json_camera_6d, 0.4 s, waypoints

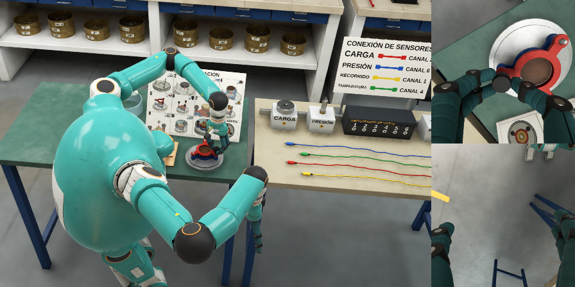R 99 272 1359, -5 75 66, -42 -61 67, 126, tips 0 -75 146, 12 74 147, -12 74 147. L 2 19 1752, -4 75 66, -83 -40 40, 16, tips 0 17 146, 12 -17 146, -12 -16 146. Base. Camera 1260, 4 -75 -66
{"right": {"position": [0.099, 0.272, 1.359], "rotation": [-0.906, 0.247, -0.343, -0.420, -0.615, 0.667], "gripper": 0.126, "thumb": [0.000, -0.075, 0.146], "index": [0.012, 0.074, 0.147], "middle": [-0.012, 0.074, 0.147]}, "left": {"position": [0.002, 0.019, 1.752], "rotation": [-0.560, 0.533, -0.634, -0.828, -0.396, 0.398], "gripper": 0.016, "thumb": [0.000, 0.017, 0.146], "index": [0.012, -0.017, 0.146], "middle": [-0.012, -0.016, 0.146]}, "base": [0.000, 0.000, 0.000]}

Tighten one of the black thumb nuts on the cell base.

{"right": {"position": [0.099, 0.274, 1.358], "rotation": [-0.906, 0.247, -0.343, -0.420, -0.615, 0.667], "gripper": 0.126, "thumb": [0.000, -0.075, 0.146], "index": [0.012, 0.074, 0.147], "middle": [-0.012, 0.074, 0.147]}, "left": {"position": [0.002, 0.020, 1.751], "rotation": [0.085, 0.665, -0.742, -0.996, 0.026, -0.091], "gripper": 0.018, "thumb": [0.000, 0.019, 0.146], "index": [0.012, -0.019, 0.146], "middle": [-0.012, -0.017, 0.146]}, "base": [0.000, 0.000, 0.000]}
